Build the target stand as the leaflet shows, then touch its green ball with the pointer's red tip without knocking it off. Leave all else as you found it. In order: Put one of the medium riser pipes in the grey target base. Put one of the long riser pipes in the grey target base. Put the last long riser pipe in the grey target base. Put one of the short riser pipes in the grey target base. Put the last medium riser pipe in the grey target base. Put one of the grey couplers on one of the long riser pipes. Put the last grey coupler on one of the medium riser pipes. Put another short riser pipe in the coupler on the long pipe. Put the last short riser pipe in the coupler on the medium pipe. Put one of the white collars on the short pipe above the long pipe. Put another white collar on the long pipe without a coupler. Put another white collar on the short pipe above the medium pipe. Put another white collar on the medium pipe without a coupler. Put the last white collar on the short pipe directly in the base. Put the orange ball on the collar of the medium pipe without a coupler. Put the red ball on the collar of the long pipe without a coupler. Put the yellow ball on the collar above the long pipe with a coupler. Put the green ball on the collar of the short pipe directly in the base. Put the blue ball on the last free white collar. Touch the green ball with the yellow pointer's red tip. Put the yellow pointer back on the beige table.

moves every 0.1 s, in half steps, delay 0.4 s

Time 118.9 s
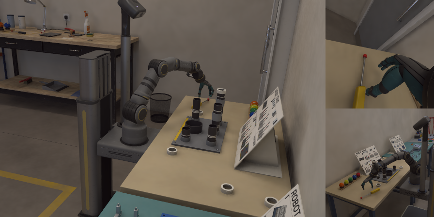C521 R572658727500600500592500540065t513500605i518578605m504578605e496601653

B500461500
B500472500
B500483500
hold
hold
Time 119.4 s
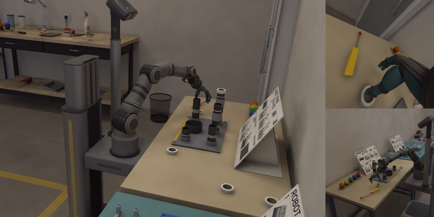C521 R565658698500600500592500540065t513500605i518578605m504578605e489601626

hold
hold
hold
R502508501
R505516506
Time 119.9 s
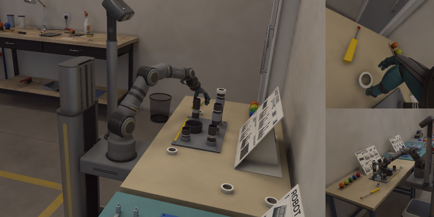C521 R563659693500600500592500540065t513500605i518578605m504578605e487601622

R505524506
R503522505
R502514501
R500506500
hold
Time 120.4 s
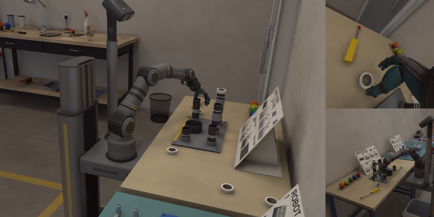C521 R563661694500600500592500540065t513500605i518578605m504578605e488602623

hold
hold
R499518498
R495536496
R495544496
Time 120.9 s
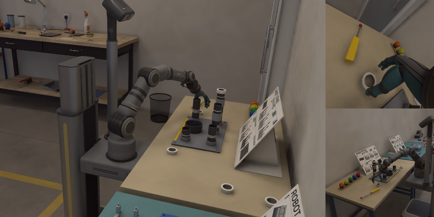C521 R563663694500600500592500540065t513500605i518578605m504578605e488603624

R497538495
R501522496
hold
hold
hold
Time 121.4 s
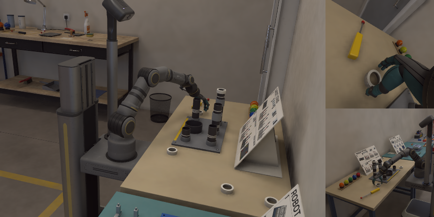C521 R563670694500600500592500540065t513500605i518578605m504578605e488603625

R501500498t500505500i500495500m500495500
R501502498t500511500i500489500m500489500
Rt500512500i500488500m500488500
Rt500511500i500488500m500488500
Rt500511500i500488500m500488500
R501496498t500499500i500499500m500498500
R501480498t500507499i499498499m500500499
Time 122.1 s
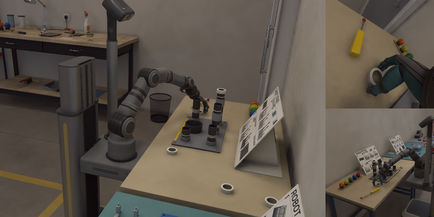C521 R563672694500600500592500540052t513507605i518571605m504571606e488604625

R499458498t501515498i499495498m500499498
R498428493500498500500t501519497i499491498m500496498
R496406484500496500500t501516498
R493394473500494500500t501517497i500488498m500492498
R490390462500494500500
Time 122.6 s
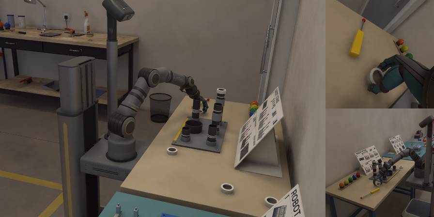C521 R563670694500600500592500540043t513510605i518565605m504566606e488604625

R487392450500494500500m500493499
R483394443500492500500
R481398436500492500500
R481404430499490502500
R479412423499490502500
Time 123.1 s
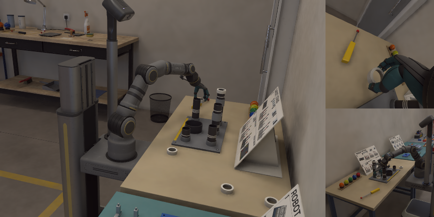C521 R561648689500600500590500543041t513512604i518565605m503565605e486598618

R477426414499488502500
R475460414500488500500
R479498423500488500500
R486530448
R493540473499496502500
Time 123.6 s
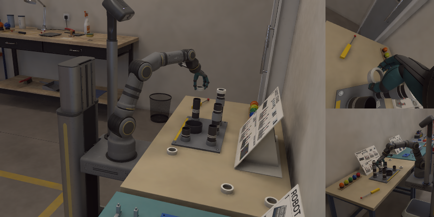C521 R556625672500600500586500550041t513512604i518565605m503565605e477589604

R498532493
hold
hold
hold
R499512498
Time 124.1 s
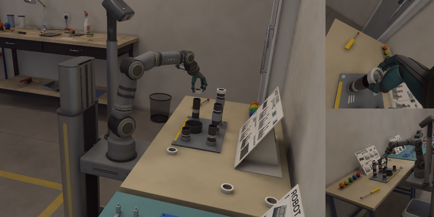C521 R553628661500600501583500555041t513512604i518565605m503565605e471587597

R497526497
R497534497
R499532498
R501528498
R501526498
R501524498
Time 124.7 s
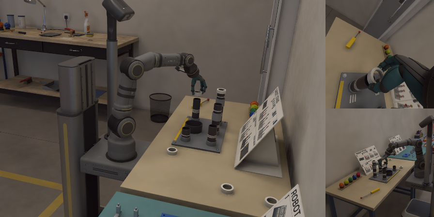C521 R553633661500600500583500555041t513512604i518565605m503565605e470587597

R499522498
R501516498
hold
R501504498
hold
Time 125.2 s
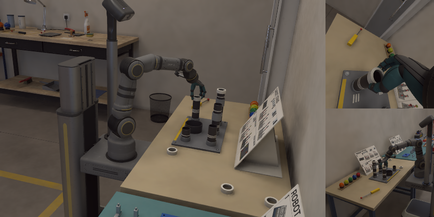C521 R553639661500600500583500555041t513512604i518565605m503565605e470587597

hold
R499502498t500509499i499494499m500496499
R501500498t499500500i500499500m500499500
R501498498t500499500i500501500m500501500
Rt500499500i500502500m500502500
Rt500499500i500503500m500503500
Rt500498500i500503500m500503500
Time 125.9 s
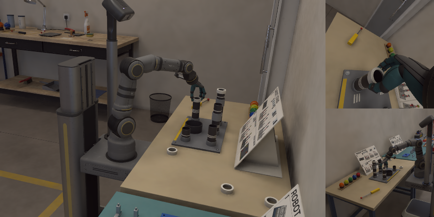C521 R553640661500600500583500555043t512510604i518565605m503566605e470587597

Rt500492500i500508500m500508500
R501496498t500491500i500509500m500509500
R501476496501504498500
R501452488502508499500t501497500
R508432465506520495500
R517426436510530495500
R525434405512538493500
